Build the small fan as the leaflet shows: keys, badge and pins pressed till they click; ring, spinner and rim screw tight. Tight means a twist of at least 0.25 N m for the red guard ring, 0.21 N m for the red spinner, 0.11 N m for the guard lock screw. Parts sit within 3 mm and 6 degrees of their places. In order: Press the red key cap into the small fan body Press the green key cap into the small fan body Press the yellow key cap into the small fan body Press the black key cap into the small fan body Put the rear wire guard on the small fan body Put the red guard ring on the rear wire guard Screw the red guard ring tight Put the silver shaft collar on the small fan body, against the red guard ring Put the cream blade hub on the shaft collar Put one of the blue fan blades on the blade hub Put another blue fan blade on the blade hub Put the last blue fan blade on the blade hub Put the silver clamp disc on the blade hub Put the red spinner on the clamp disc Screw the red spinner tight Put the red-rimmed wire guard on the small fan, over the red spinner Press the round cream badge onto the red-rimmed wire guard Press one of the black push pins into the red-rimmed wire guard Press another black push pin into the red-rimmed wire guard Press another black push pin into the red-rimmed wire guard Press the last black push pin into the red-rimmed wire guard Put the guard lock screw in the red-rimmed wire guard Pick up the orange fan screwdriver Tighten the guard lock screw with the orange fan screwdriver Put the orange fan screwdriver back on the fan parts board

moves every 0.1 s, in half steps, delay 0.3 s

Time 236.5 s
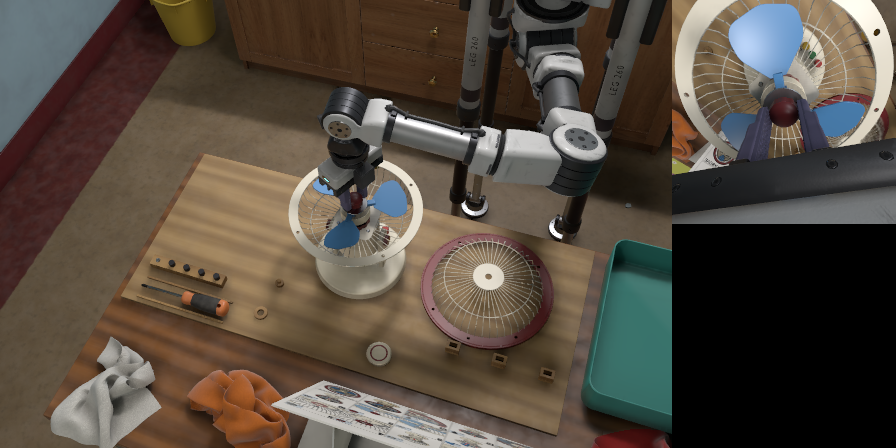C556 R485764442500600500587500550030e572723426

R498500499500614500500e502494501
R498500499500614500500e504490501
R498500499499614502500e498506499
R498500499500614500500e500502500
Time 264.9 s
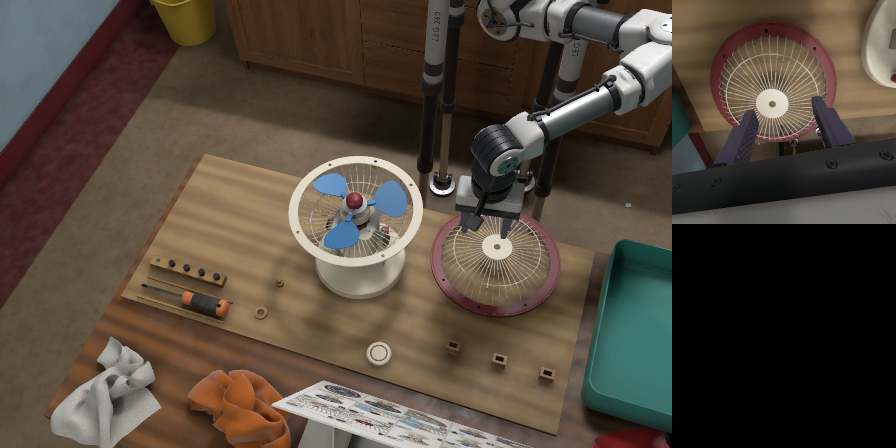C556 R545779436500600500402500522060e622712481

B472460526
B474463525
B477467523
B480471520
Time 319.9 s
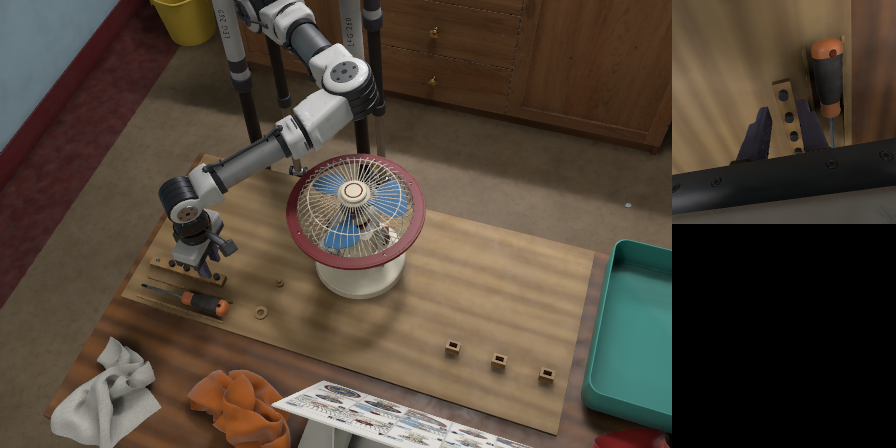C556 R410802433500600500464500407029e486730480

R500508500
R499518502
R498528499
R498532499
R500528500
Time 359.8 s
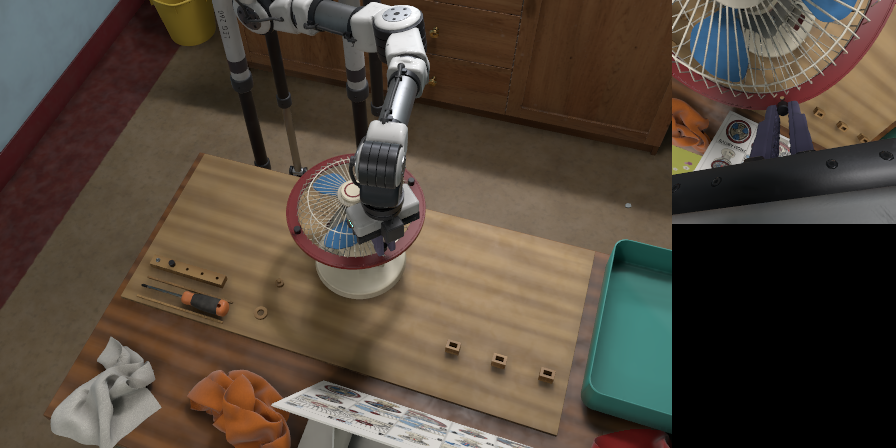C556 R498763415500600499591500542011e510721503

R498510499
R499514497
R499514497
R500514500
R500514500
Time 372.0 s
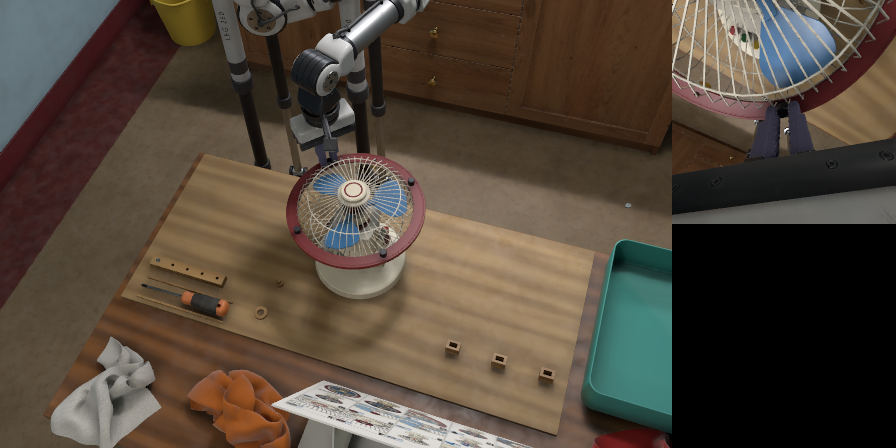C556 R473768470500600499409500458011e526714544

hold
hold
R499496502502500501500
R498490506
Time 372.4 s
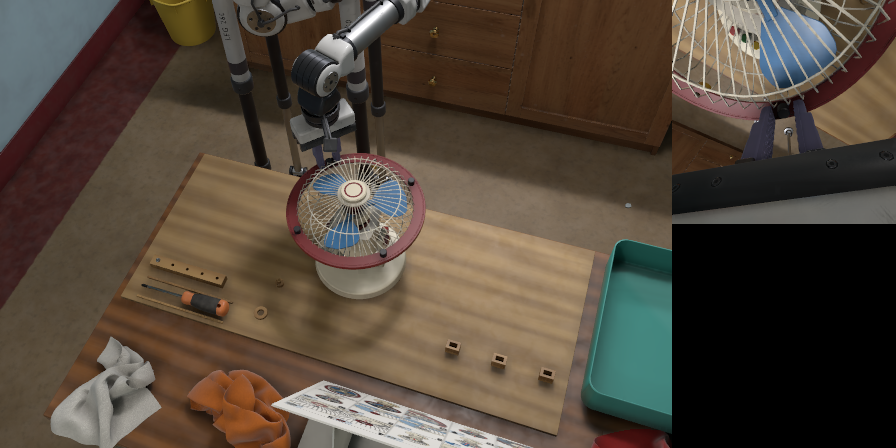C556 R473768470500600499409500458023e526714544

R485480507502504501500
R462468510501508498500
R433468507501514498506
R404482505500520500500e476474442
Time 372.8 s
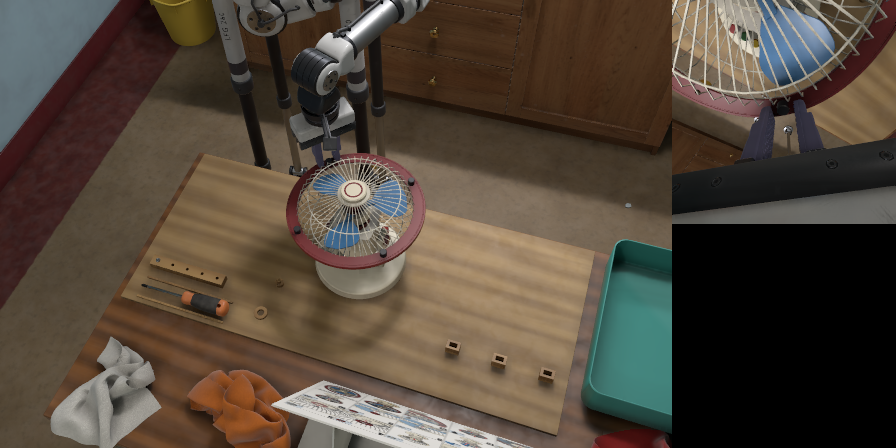C556 R472766471500600500409500459023e525713543

R388502497502524501500e476502410
R383520489502526501500e471524387
R385534477499526502506
R390544470499526502497
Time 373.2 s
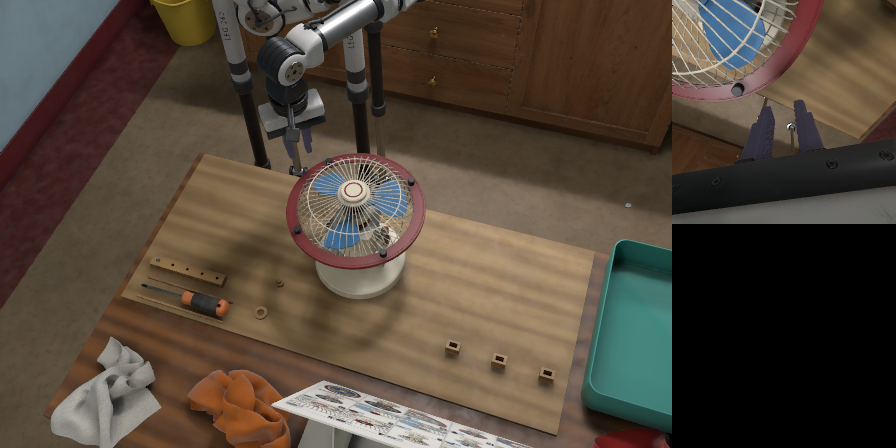C556 R453762472501600500404501472023e521710531

R394550465500528500500
R395554461500528500500e429516397
R396556459500526500507e424522404
R398556458499526502500e419526413
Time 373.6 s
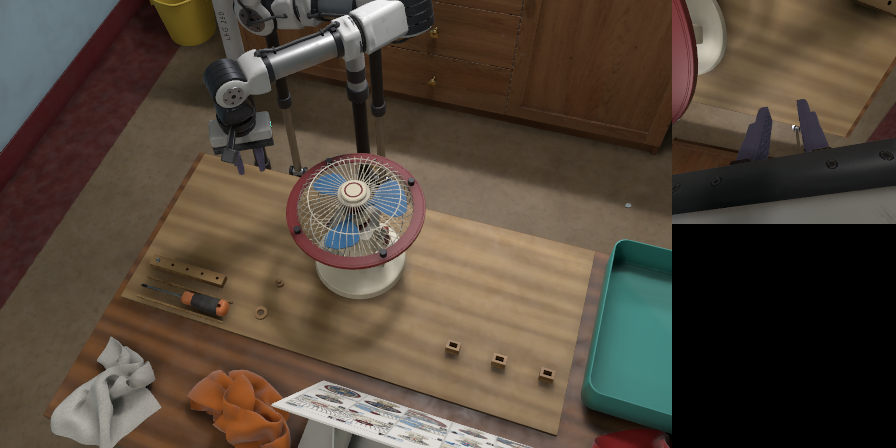C556 R429771466501600501400501491029e510714506

R398556458499526502500e416528420
R401556457499526502500
R400558459500526500500
R400558459500526500500
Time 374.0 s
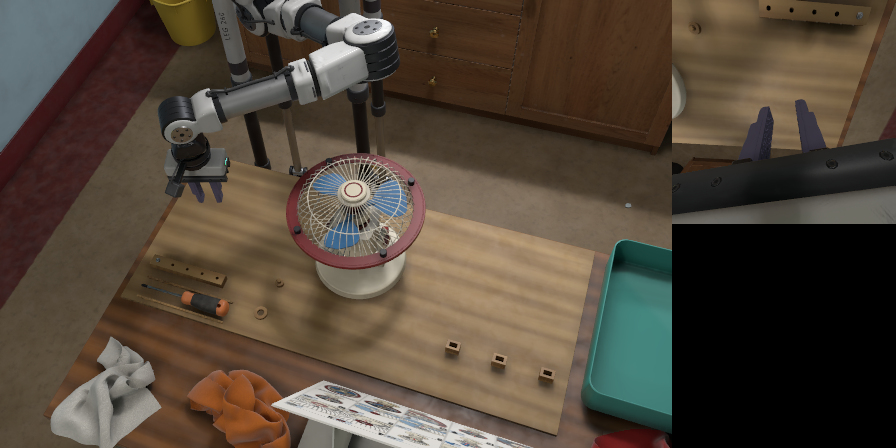C556 R405784457501600501401501513026e492719487

R408554462499524502500e413536453
R421552465497520501500e423532465
R446546474497514501500e446528478
R473540486e470520489
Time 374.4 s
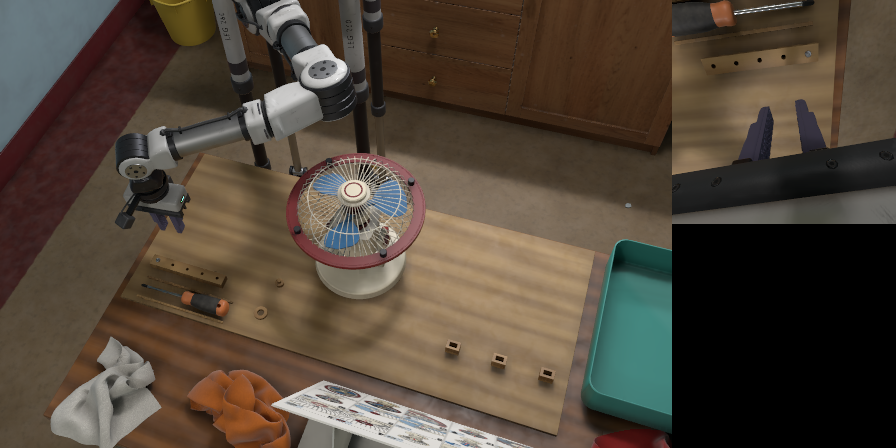C556 R386795450501600502404501529026e472727474

R492526493497502501500e489510496
hold
hold
hold
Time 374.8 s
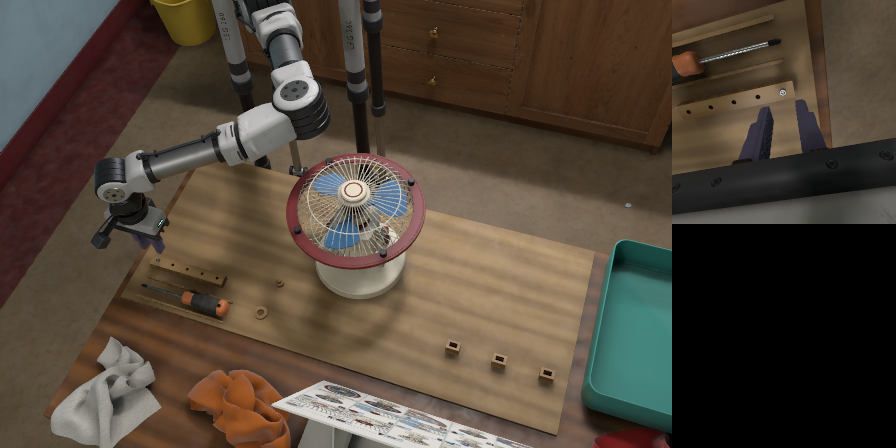C556 R378803446501600501407501536026e464732471

R503510499e503500499
R502520501e501502498
R502528501
R500532500
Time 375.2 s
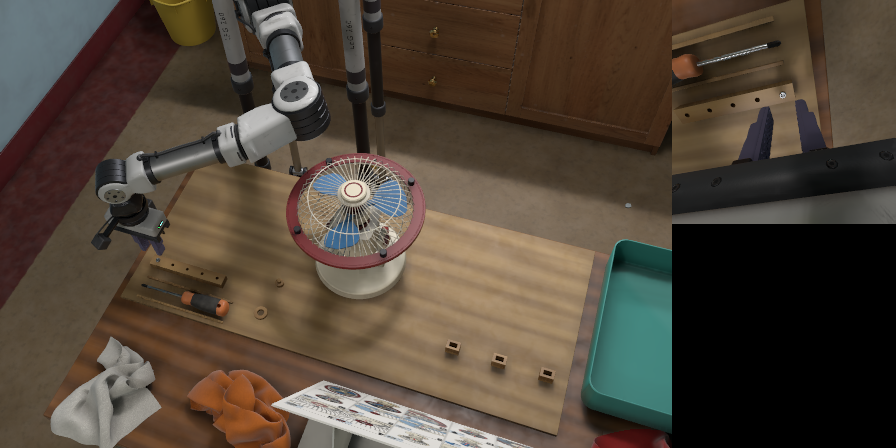C556 R379804446501600501407501536026e464732471

R501526498
R500522500
R500516500
R500514500
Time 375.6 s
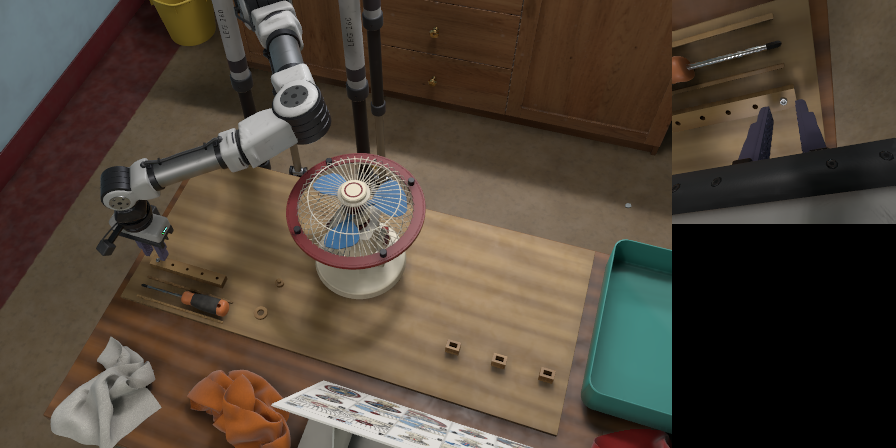C556 R379810446501600501407501536026e464734471

R500508500
hold
R500502500500500500474
hold
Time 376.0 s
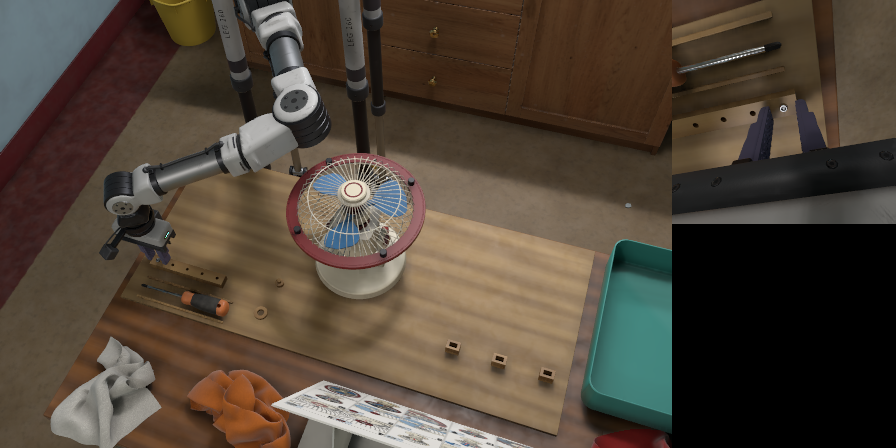C556 R379812446501600500407501536026e464736471

hold
hold
hold
hold
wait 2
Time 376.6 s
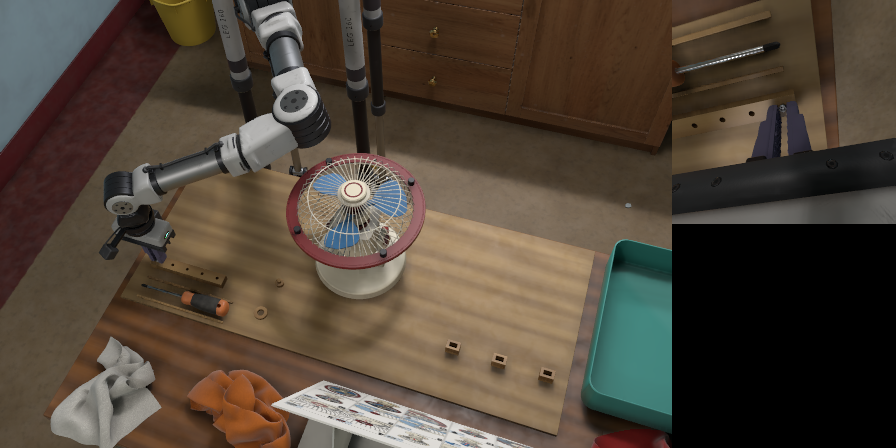C556 R379812447501600500407501536008e464736471

R500490500
R502476501
R511466504e513478505
R526460510e528472510
R554454516e550466521
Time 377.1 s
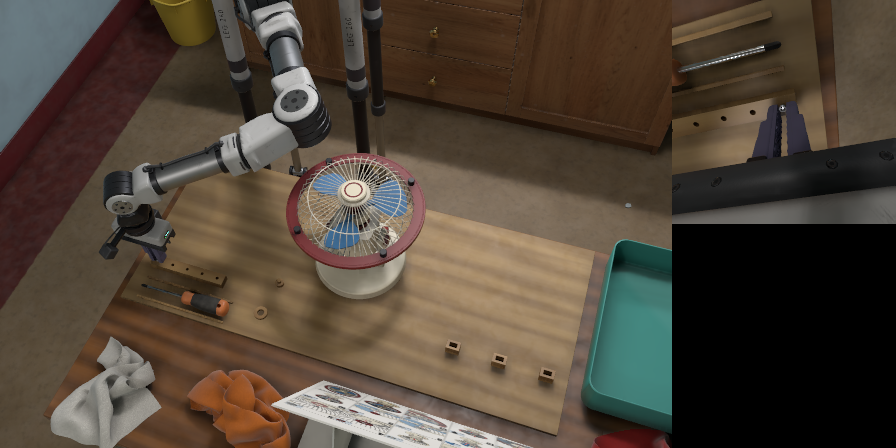C556 R379810446501600500407501536008e464735471

R577448522503500499500e576468532
R594442528e589464543
R600438530e595460554
R603438532e595460565
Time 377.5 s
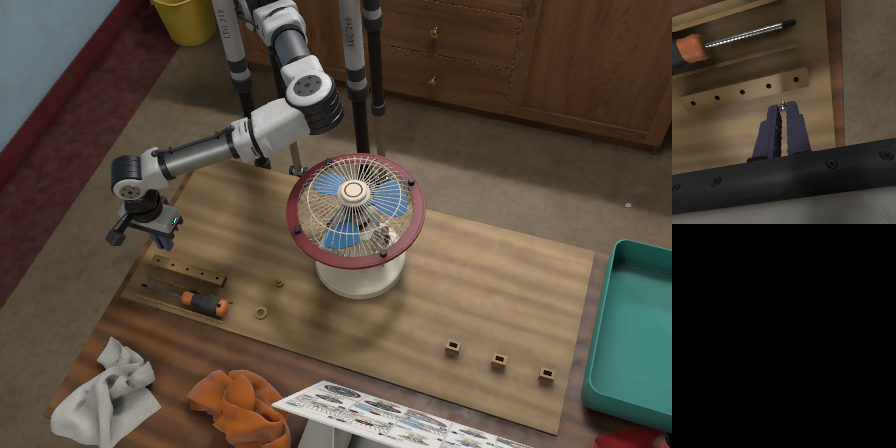C556 R389801450501600500407501536008e475729475

R603438534
R603438534
R603438534500500500500
R603440532e576476590
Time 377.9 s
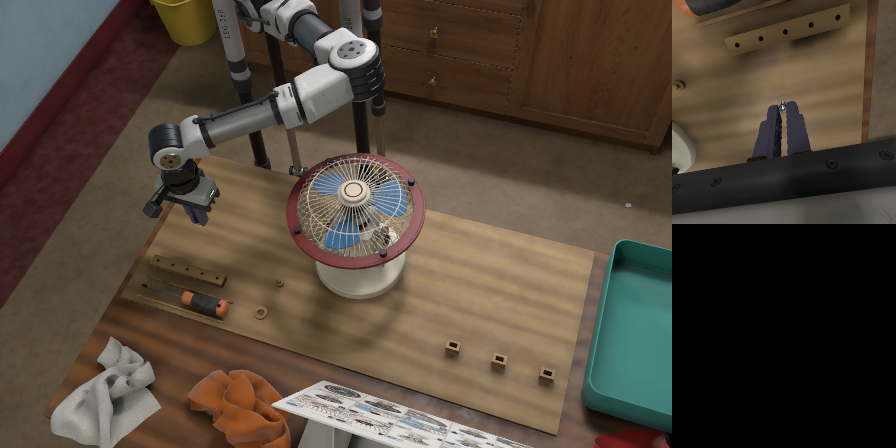C556 R411787456501600501407501536008e495721488

R603440532e569474596
R603438532e560480597
R603438534e555488599
R603438534e548492601
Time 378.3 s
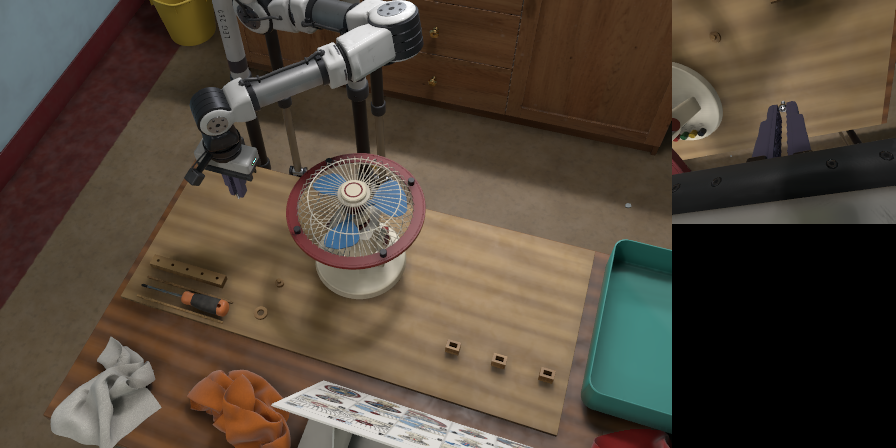C556 R433774463500600500407500536008e511716507

R603438532e541496598
R609448527e533502595
R616462521
R621478513e521510587
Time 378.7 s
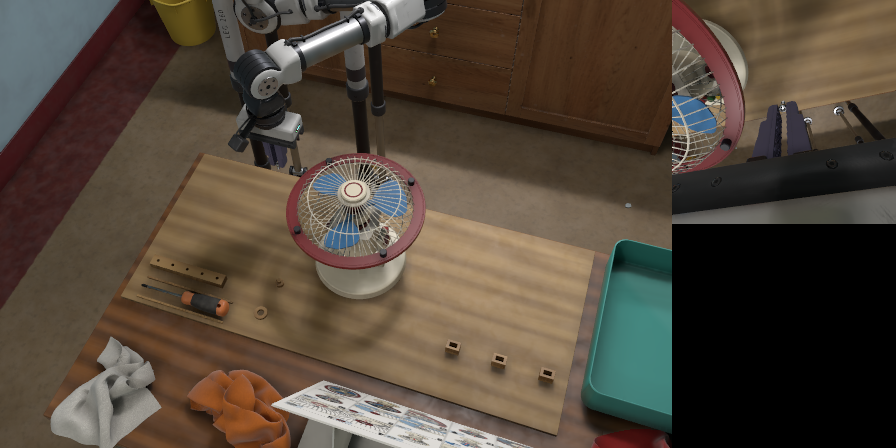C556 R454761470500600500407500536008e522714528

R620492504500498500500e510490583
R613500499e506494566
R601506499e507512545
R573520497e507522526
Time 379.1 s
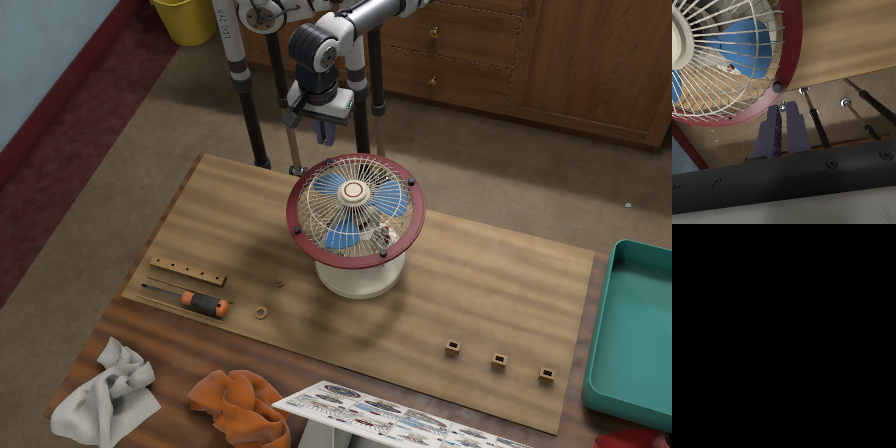C556 R479756473500600501406500535008e527715547

R544530495
R518532492501500498500
R505528493
R500516496
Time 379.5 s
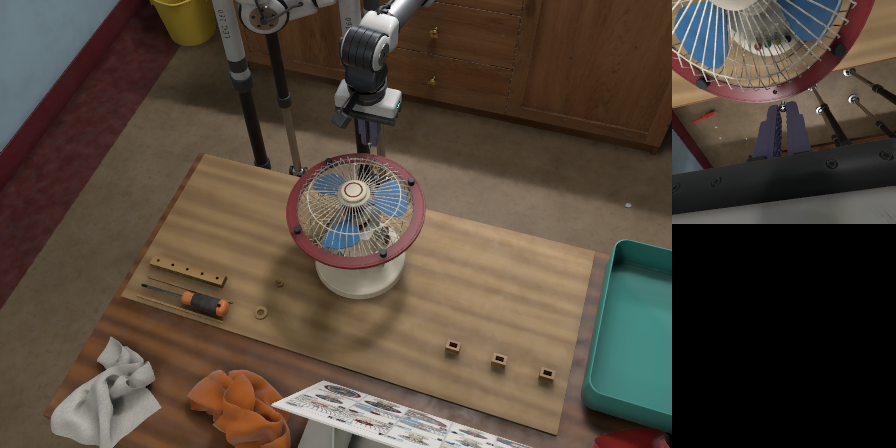C556 R496759472500600500406500535008e529718554

hold
R498500499
hold
hold
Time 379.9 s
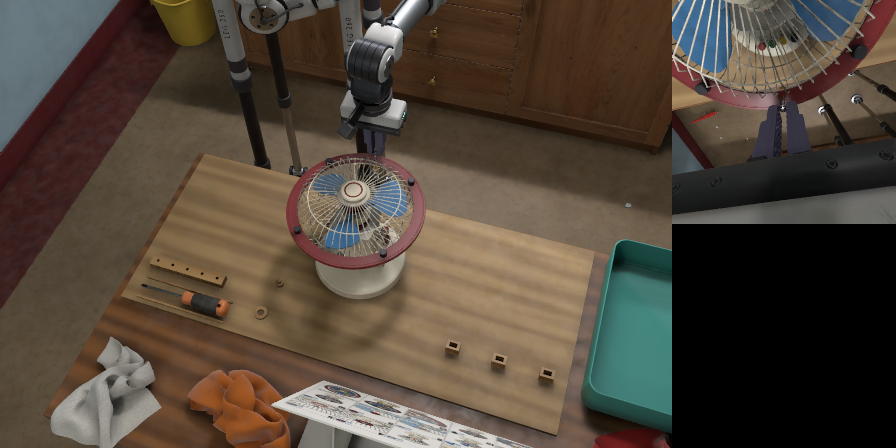C556 R496763471501600501406500535008e529720553

hold
R500504500
R500512500
R500514500
R500508500
R500504500
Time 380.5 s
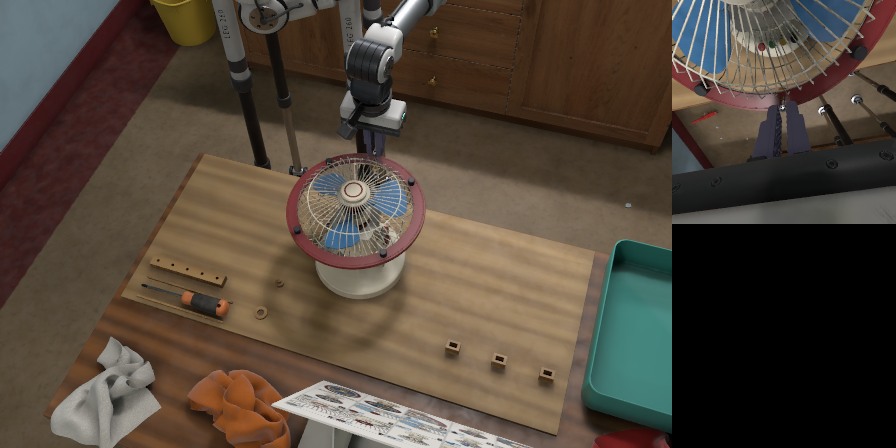C556 R496764471501600501406500535008e529721553

R500504500
hold
R498502499
R498502499
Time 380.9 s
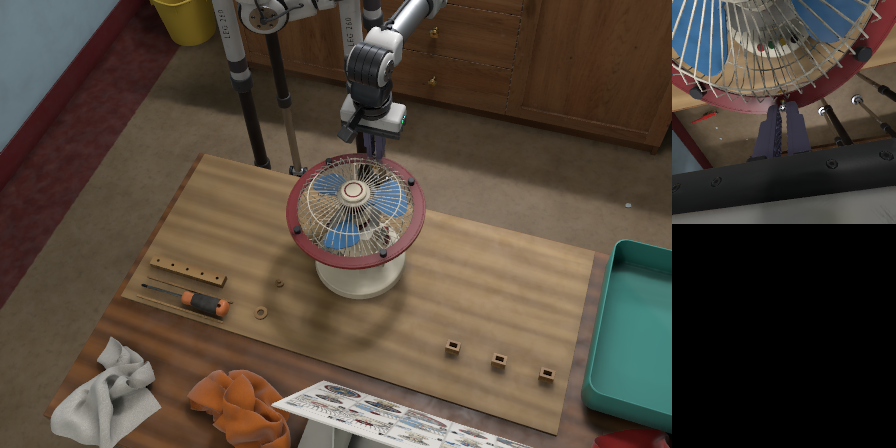C556 R496766471501600501406500535008e529722553

R499504502
hold
R501504503
hold
